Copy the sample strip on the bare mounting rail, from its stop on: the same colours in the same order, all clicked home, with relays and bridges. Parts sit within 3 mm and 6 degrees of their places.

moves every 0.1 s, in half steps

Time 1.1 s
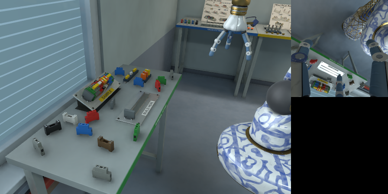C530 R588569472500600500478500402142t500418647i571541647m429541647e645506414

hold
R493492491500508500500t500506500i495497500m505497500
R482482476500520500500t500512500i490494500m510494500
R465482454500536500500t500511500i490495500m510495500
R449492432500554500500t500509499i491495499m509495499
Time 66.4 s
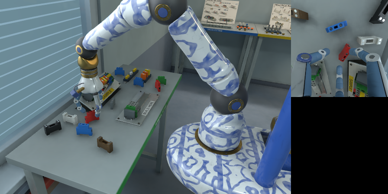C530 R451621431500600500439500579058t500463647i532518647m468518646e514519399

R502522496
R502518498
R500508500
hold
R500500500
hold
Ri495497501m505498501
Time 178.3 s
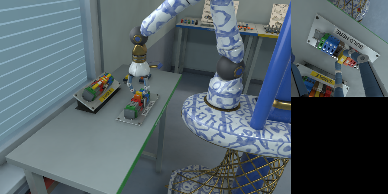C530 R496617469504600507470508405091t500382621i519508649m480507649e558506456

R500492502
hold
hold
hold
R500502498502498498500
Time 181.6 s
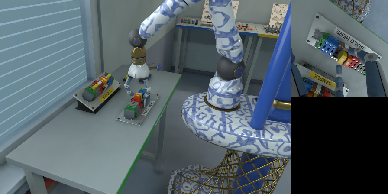C530 R496619469505599509471510405108t500382621i529516647m470516647e556507455

hold
hold
R501478510
R503458528
R505462563498502502500
R508478595496502502500
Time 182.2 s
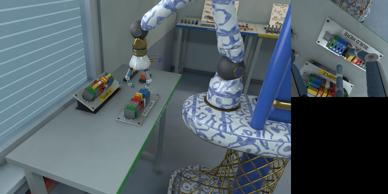C530 R497612479504600507470508405107t500382621i529517646m471516646e560505459

R510488612496502502500
R510494614496502502500
R510498612498502502500
R510500612498502504500e475510529
R510500614
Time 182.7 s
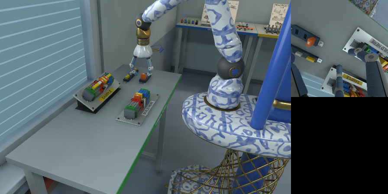C530 R499611510502600503469503405107t500382621i529517646m471516646e556506468

R510502614498502502500
R510510612498502504500
R509518606
R507530583500502502500
R504538555
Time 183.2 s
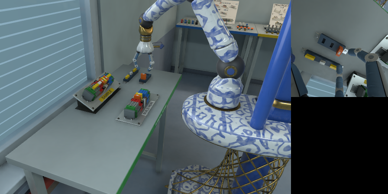C530 R500617537501600500468500405107t500382621i529517646m471516646e546513482

R501524524
R501506506
hold
R500500500
hold
R500508498
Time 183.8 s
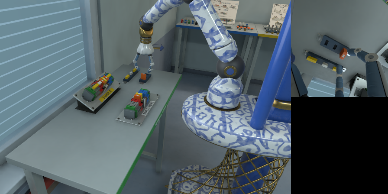C530 R500619539500600500467500405107t500382621i529517646m471516646e544515485

R500516500
R500520500
R500522500
R500522500
R500518500
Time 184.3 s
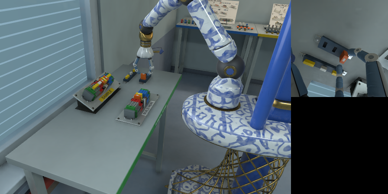C530 R500624539500600500467500405107t500382621i529517646m471516646e542517486

R500508498e492506497
R500502500
R500500500500498500500
hold
hold
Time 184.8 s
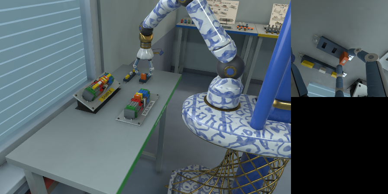C530 R500625539500600500468500405107t500382621i529517646m471516646e541518486

Ri491495500m509495500
Ri491495502m509495502
Ri491495501m509495501
Ri489494499m510494499
Rm511494498
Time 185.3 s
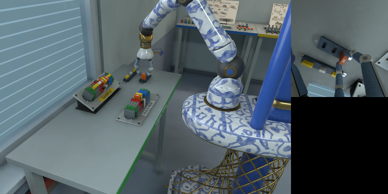C530 R500625539500600500468500405093t500382621i520510648m479510648e541518486

Ri487494497m513495497
R500500500i486495496m516496496
hold
Ri486498496m516498495
hold
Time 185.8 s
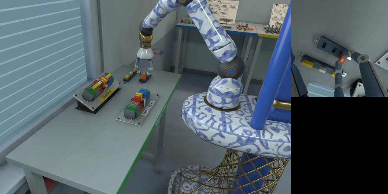C530 R500625539500600500468500405091t500382621i519508649m480508649e541518486

hold
R500476498
R498448496
R498422496
R497408490
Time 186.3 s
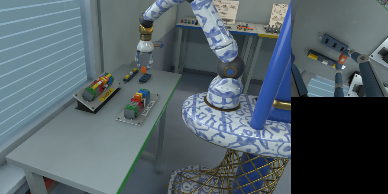C530 R500612538500600501468501405091t500382621i520508649m480508649e546514483

R496420461498500500500
R497442431
R496470409
R495490399
R493498395498500500500
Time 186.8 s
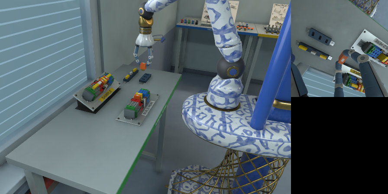C530 R500601516500600501468500405091t500382621i520508649m480508649e558506473

R494500393
R494500393
R496500393
R495500395
R495504397
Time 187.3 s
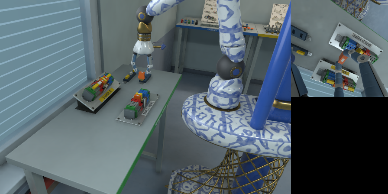C530 R499602487500600501468501405091t500382621i520508649m480508649e567502466

R496526411
R496548429496500500500
R498558460e470510483
R501556488
R500534500500500500500
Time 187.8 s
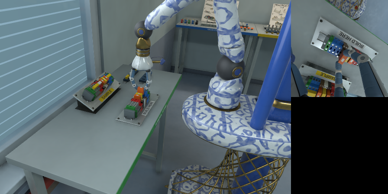C530 R498615474500600499468499405091t500382621i520508649m480508649e563504462

hold
hold
hold
R498500500509500495500
R496504498517500490500
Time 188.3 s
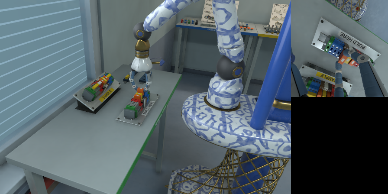C530 R498615474503600504468505405091t500382621i520508649m480508649e561504461

R496506496513500493500
R500506498
R502504502
R500506500500500498500
R500506500
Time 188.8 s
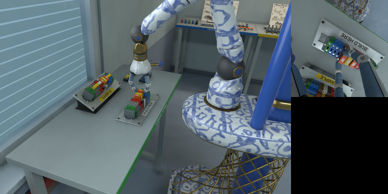C530 R498617474506600508468509406091t500382621i520508649m480508649e558506459

R500504500
hold
R500502500
hold
hold
R500506500
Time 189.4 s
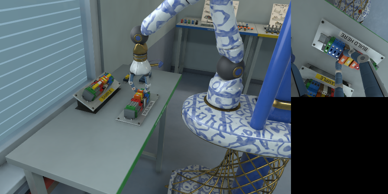C530 R498618474506600508468509406091t500382621i520508649m480508649e558506459

R500512500
R500514500
R500514498
R500512498
hold
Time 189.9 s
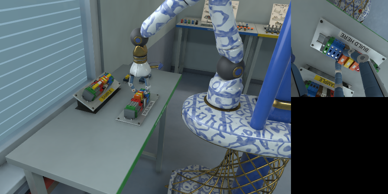C530 R498620474505600508468509406090t500382621i520507649m480507649e556506458

R500500500
R500496500
R500496500
hold
hold
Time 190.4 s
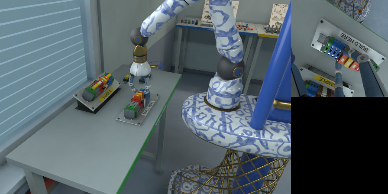C530 R498619474506600508468509406091t500382621i520507649m480508649e557506458

Ri507504500m494504500
Ri510506500m490505499
Ri509506499m492505498
Ri509506499m490506499
Ri503504498m496505499
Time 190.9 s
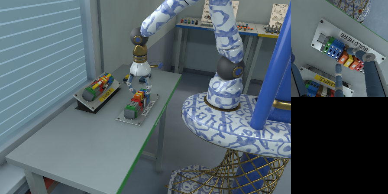C530 R498619474506600508468509406107t500382621i531514648m470514648e557506458

Ri500503499m499504500
Ri498502499m501502499
hold
hold
R499478506t500499499
R496456516
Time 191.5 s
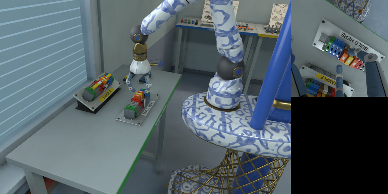C530 R498615475505600508468509406108t500382621i529517647m470517647e558506459

R489456547498500502500
R477466578
R472480595498502502500
R471492601498502504500
R473498602498500504500
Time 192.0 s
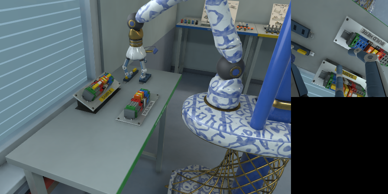C530 R491609498503600505467506406108t500381620i529517647m470517647e555507465

R471500601498500502500
R471500601498500502500e452528535
R471502601498500504500e454532539
R473508600498500504500e455536547
R473516598498500504500
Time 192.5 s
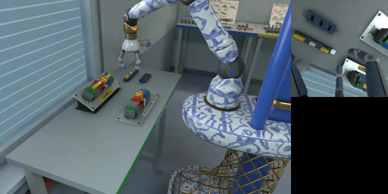C530 R482610525502600501467501406108t500381620i529517647m470517647e541516477

R474532592
R477548580500500504500
R484556553
R491554525
R497532508
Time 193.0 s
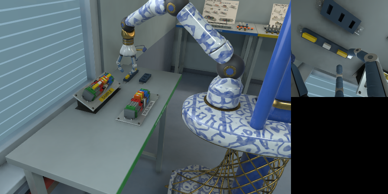C530 R477623540501600500467500406108t500381620i529517647m470517647e531528490

R500510502
hold
hold
hold
Ri495497500m505498500
Rm504498501
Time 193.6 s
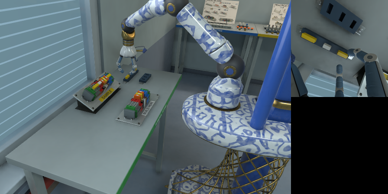C530 R477623541500600500467500406105t500381620i527516647m472516647e531528490

Ri495497500m504498501
Ri495497499m505497500
Ri495497499m506497499
Rm505497499
Ri498499500
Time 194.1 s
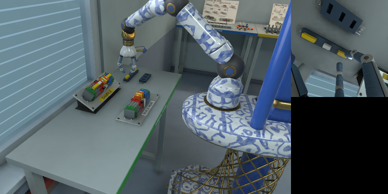C530 R477623541500600500467500406095t500381620i520512646m479512647e531528490

hold
hold
R500512498
R500524498
R500528498
R500524498
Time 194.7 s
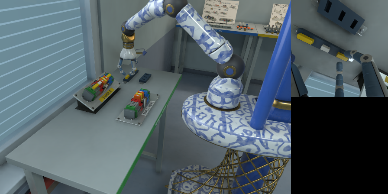C530 R477627540500600500467500406094t500381620i520511647m480512647e530529490

R500514498
hold
hold
hold
Ri496498501m504498501
hold
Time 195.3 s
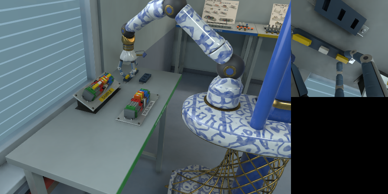C530 R477629540500600500467500406093t500381620i519511647m480511647e530530491

hold
Ri496498500m504498500
Ri496498500m504498500
Ri496498500m504498500
Ri496498500m504498500
